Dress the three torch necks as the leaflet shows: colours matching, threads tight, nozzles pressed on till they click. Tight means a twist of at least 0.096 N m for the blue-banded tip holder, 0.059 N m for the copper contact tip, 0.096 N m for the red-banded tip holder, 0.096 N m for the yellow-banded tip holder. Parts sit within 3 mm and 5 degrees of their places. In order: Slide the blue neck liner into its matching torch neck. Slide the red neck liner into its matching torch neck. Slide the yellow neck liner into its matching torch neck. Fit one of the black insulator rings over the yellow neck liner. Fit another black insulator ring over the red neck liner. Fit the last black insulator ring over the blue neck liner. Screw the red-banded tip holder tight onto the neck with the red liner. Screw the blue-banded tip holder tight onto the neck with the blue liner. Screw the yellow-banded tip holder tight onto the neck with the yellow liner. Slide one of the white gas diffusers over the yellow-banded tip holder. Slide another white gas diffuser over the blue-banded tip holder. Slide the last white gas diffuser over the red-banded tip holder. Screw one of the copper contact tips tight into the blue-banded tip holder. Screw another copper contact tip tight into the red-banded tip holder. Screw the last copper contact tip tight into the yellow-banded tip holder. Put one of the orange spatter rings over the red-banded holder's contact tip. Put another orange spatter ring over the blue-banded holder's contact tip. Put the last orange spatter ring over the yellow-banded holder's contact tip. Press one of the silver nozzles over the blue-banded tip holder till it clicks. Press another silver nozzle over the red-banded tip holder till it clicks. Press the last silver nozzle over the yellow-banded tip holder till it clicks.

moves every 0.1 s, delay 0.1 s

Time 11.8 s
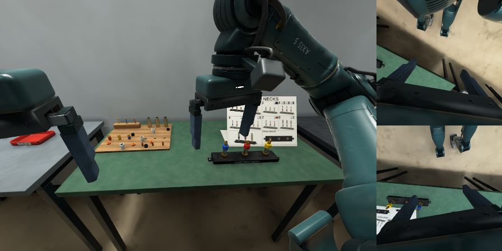C529 R520542312500600501407500462110e585522324 L457536278501600500407501463110e394495239 E478529

hold
B501500497
B504500491
B509500481
B514500471
B519500462
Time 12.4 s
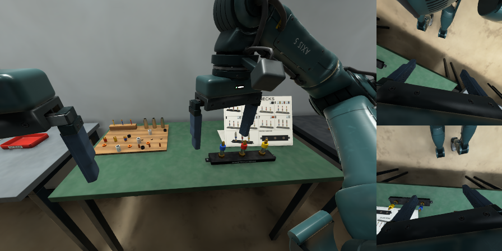C529 R520542312500600501407500462110e585522325 L457536278501600500407501463110e394495237 E478529

B523500453
B527500446
B530500438
B533499432
B536499426
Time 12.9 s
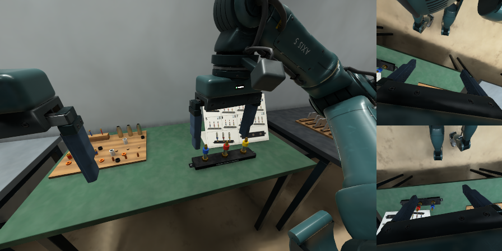C529 R520542312500600501407500462110e584522325 L457536278501600500407501463110e394495235 E478529

B538499422
B540499418
B541498417
B541498415
B541498415
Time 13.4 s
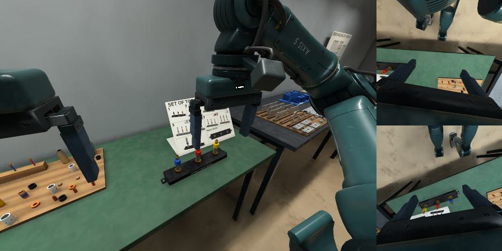C529 R520542312500600501407500462110e583522325 L457536278501600500407501463110e394495233 E478529

B540498417
B539499420
B537499424
B535499428
B532499434
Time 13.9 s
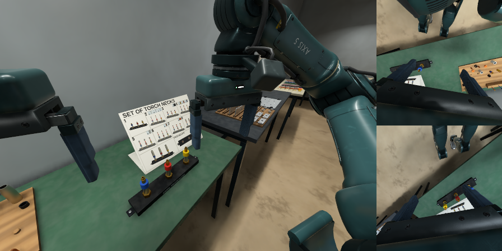C529 R520542312500600501407500462110e586522324 L457536278501600500407501463110e394495239 E478529

B529499440
B525500447
B521500456
B517500465
B513500474
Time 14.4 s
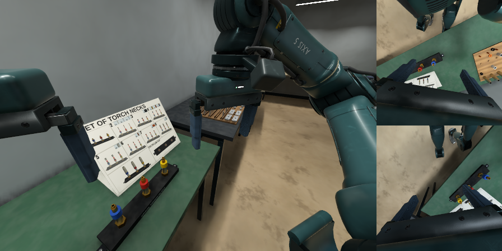C529 R520542312500600501407500462110e585522325 L457536278501600500407501463110e394495237 E478529

B508500484
B503500493
hold
hold
hold
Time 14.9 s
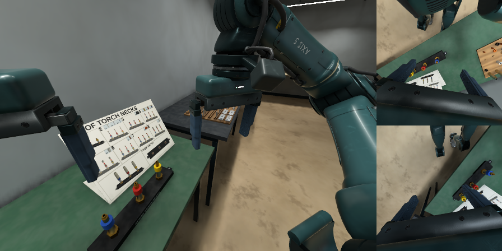C529 R520542312500600501407500462110e585522325 L457536278501600500407501463110e393495239 E478529

hold
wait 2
E507500
E527501
E558502
E591504
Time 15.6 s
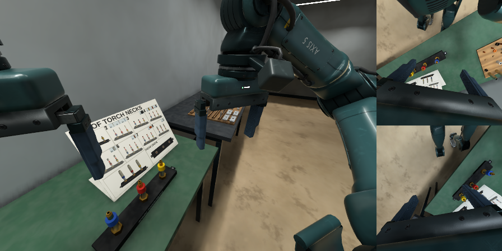C529 R525542311500600501405500467110e590522320 L460536280501600500405501468110e394495245 E481529

E622505
E643506
E654506
E652505
E640505
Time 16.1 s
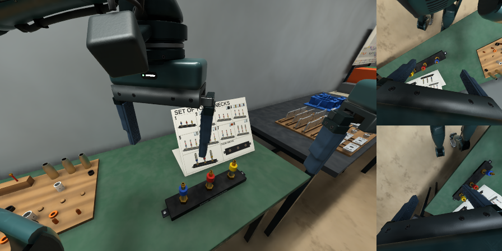C530 R569541280501600501406500533110e626521246 L499536297501600500406501534110e426495309 E520531

E616504
E584503
hold
hold
hold
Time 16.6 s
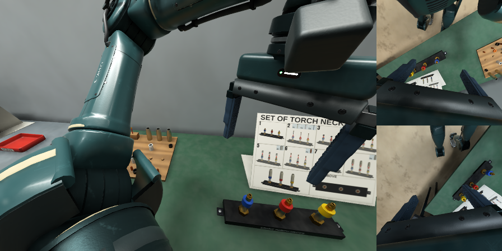C531 R584541241501600500434500575110e618521184 L532535290500600499434501575110e474494337 E549532

hold
hold
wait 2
L496510506500495500460
L492522513500490500460
L488533521500487500460
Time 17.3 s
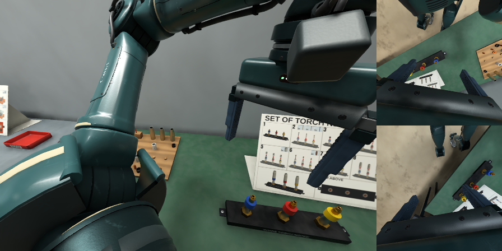C531 R584541240501600500435500576110e617521182 L531538291500600499432501573105e474495338 E550532

L486541526500487500460e476522516
L483545529500488500460e472526516
L482544529500488500460e470530516
L480542531500488500460e467533514
L478540532500488500460e463535511
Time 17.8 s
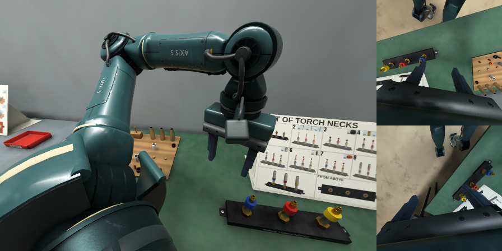C531 R584541240501600500435500576110e617521182 L522562307500600499416501554055e458511348 E550532

L474537533500488500467e459537506
L472534535500487500500e456540501
L470529536500487500500e453541495
L468526537501488500500
L465521538501488500500
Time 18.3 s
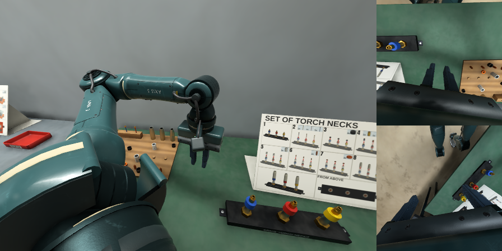C531 R584541240501600500435500576110e617521182 L509578324501600499406501535022e439528348 E550532

L463517539501488500500
L461512541501487501500
L461509541501487501500
L460505540501488501500e474532474
L458502539501488500500e478526474
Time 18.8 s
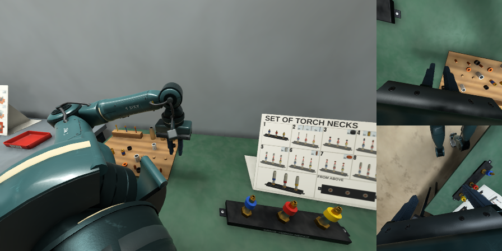C531 R584541240501600500435500576110e617521182 L488586345500600500401501513022e417549336 E550532

L457500540500487500500e480514476
L456499540500487501500e482501479
L456498540501488501500e486493483
L456499540501488501500e488488486
L457499540501487501500e491484490
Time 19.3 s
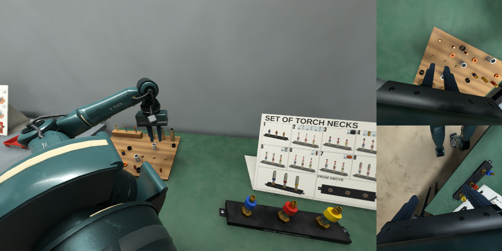C531 R584541240501600500435500576110e617521182 L465586364500600499400500490022e407555324 E550532

L457498541501487500500e495486495
L458498541501488500500
L457498541501488500500
L457498541501487501500
L457499540501487501500
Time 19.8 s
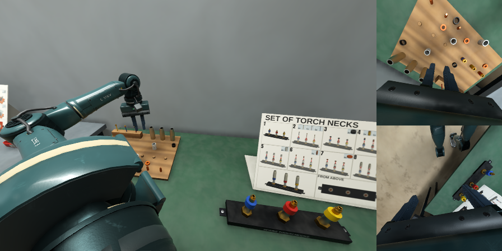C531 R584540240501600500435500576110e617521182 L442586384500600499405500467022e405549321 E550532

L458499541501488500500
L458498541501488500500
L458498541501488501500
L459500540501487501500
L464505536501487500500
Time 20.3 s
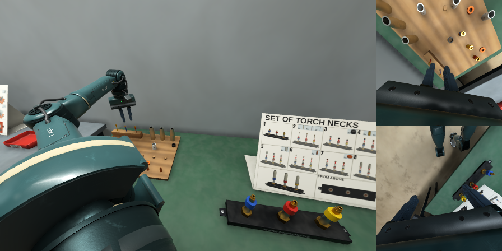C531 R584540240501600500435500576110e617521182 L419586404500600499415499447022e411545330 E550532

L471510529501488500500
L484513517
L496513507
L501508503
L502503502501499500500
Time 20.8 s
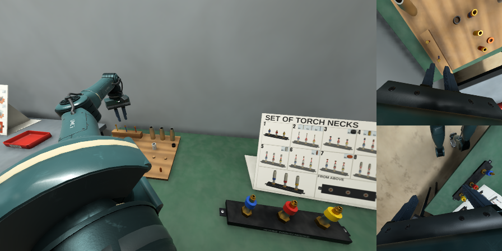C531 R584540240501600500435500576110e617521182 L409592413500600499423500436022e422544340 E550532

L502500501
hold
hold
hold
hold
L501507499
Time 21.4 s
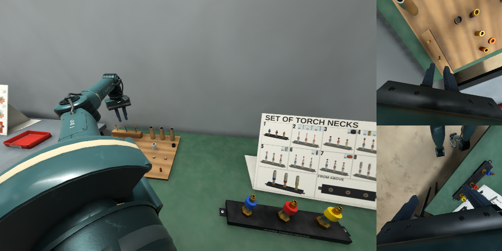C531 R584540240501600500435500576110e617521182 L409592414500600500424500435022e421544340 E550532

L502514497
L501517498
L501516499
L500514500
L500511499
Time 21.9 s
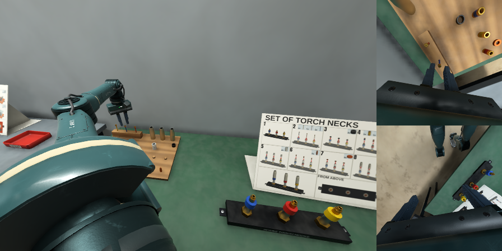C531 R584540240501600500435500576110e617521182 L410599413500600500424500435022e420544338 E550532

L500508500
L500505500
hold
L500501500
hold
L500500500500501500478
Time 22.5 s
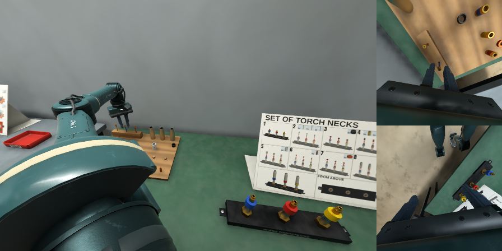C531 R584540240501600500435500576110e617521182 L410602413500600500424500435022e420545338 E550532

hold
L500500500500500500500
hold
L500500500
hold
L500495500
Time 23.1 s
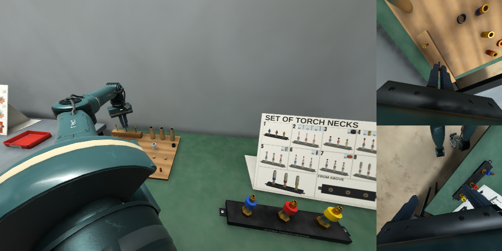C531 R584540240501600500435500576110e617521182 L410602413500600500424500436007e420545338 E550532

L500487500
L500479500
L500473500
L500474501
L500480501
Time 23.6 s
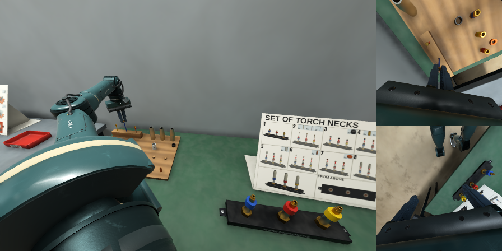C531 R584540240501600500435500576110e617521182 L410593413500600500423500436007e420544338 E550532

L500489500
L500496500
L500499500
hold
hold
L510498493
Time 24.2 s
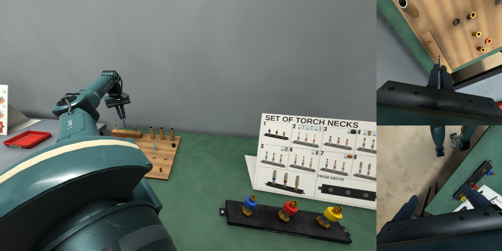C531 R584540240501600500435500576110e617521182 L410589413500600500423500436007e421544339 E550532

L520497485
L531495475
L539493469e476503476
L543492465e480504479
L544492465e485504483
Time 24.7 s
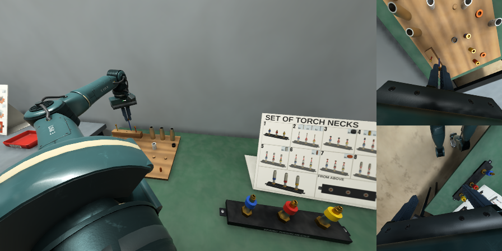C531 R584540240501600500435500576110e617520183 L424585403499600501423500436007e412544330 E550532

L545492465499500498500e489502487
L545492465e493502490
L545491465e497502494
L545491465e500502499
L545491465e502500503
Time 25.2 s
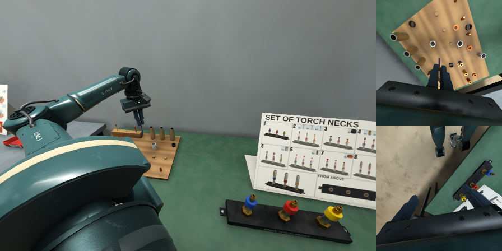C531 R584540240501600500435500576110e617520183 L447581385500600501423500436007e406545324 E550532

L544491465e505500506
L545491465e507499510
L545491465e510499513
L545491466
L544491466
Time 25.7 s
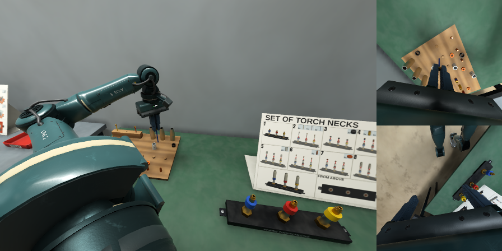C531 R584540240501600500435500576110e617521182 L470576367500600501423500436007e409545327 E550532

L544491466
L544491466
L544492466
L544492465
L544491466
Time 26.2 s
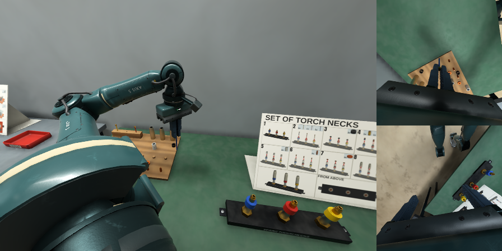C531 R584540240501600500435500576110e617520182 L493572349500600500423500436007e421543339 E550532

L544491467e545490525
L544491466e549487523
L543491466e552486519
L544492466e555485515
L543491467e558485510
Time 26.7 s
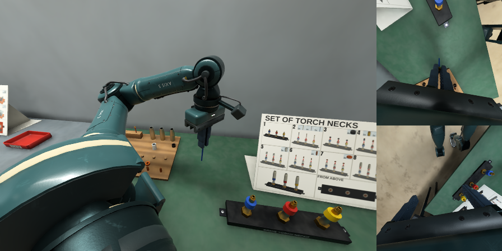C531 R584540240501600500435501576110e617521182 L519567330499600500423500436007e452536354 E550532

L543491467
L544491467e556481500
L544492467e553475494
L543493468e551478490
L537500472500499499500
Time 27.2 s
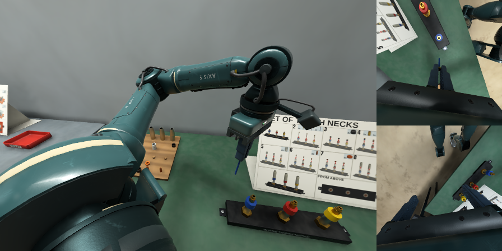C531 R584540240501600500435501576110e617521182 L539563314499600500423499436007e476528354 E550532

L530507478
L517511487500500499500
L506512495
L500508500
L499503501
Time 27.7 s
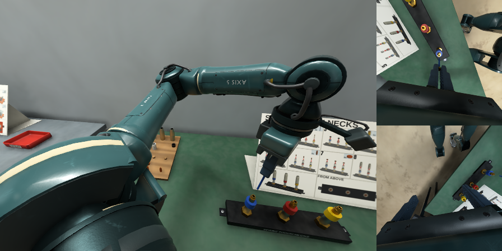C531 R584540240501600500435500576110e617521182 L550567306500600500424500436007e491526351 E550532

hold
L500500500
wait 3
L500504500
L500507500
L499510500
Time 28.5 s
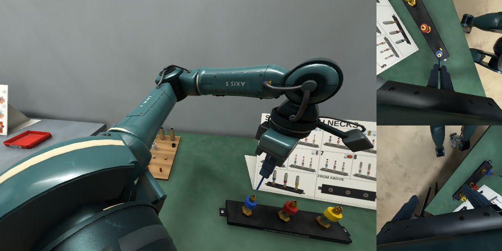C531 R584540240501600500435500576110e617521182 L550567306500600500424500436007e491526351 E550532

L499511500
L500512500
L500511500
L500510500
L500508500
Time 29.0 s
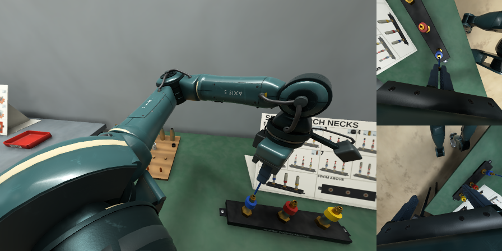C531 R584540240501600500435500576110e617521182 L550574306500600500424500435007e491530352 E550532

L500506500
L500504500
hold
hold
hold
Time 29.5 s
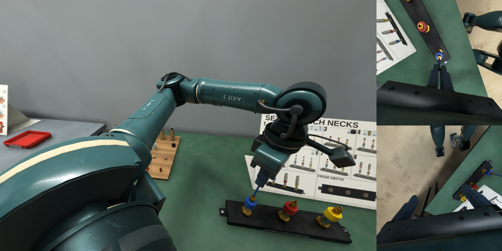C531 R584540240501600500435500576110e617521182 L550576306500600500424500435007e491531352 E550532

L500506501499500500500
L499512501498500499500
L499518501498500499500
L499520501498500499500
L499520500
L499519500
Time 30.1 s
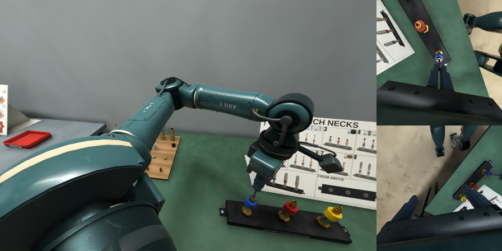C531 R584540240501600500435500576110e617521182 L550583307501600497424499435007e489535353 E550532

L500517500
L500514500
L499511500
L499509500e500502500
L499507500e500501500
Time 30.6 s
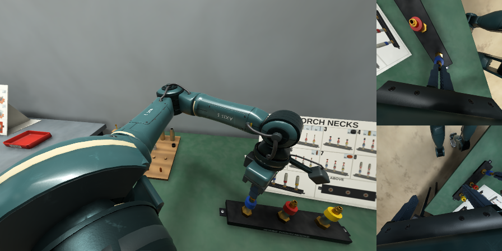C531 R584540240501600500435500576110e617521182 L550591307502600497424500435007e488539354 E550532

L499504500500501500515
hold
L500502500500500500500
hold
hold
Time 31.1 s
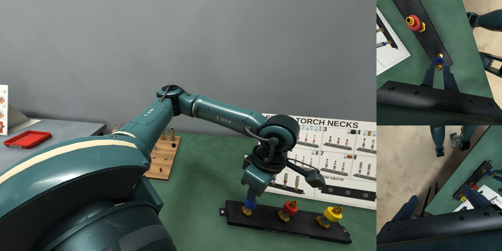C531 R584540240501600500435500576110e617521182 L549593307502600497423500436022e488540354 E550532

hold
L497489502
L493479506
L480480517
L467489528
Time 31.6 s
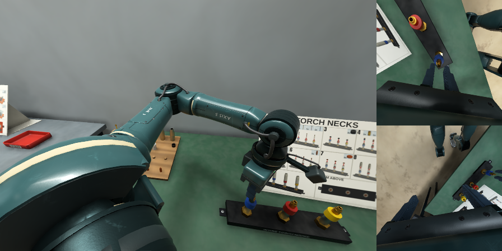C531 R584540240501600500435500576110e617521182 L547588308502600497423500436022e483538355 E550532

L459496535500500501500
L458499536
L458501535501500501500e441503496
L457501536
L457501536
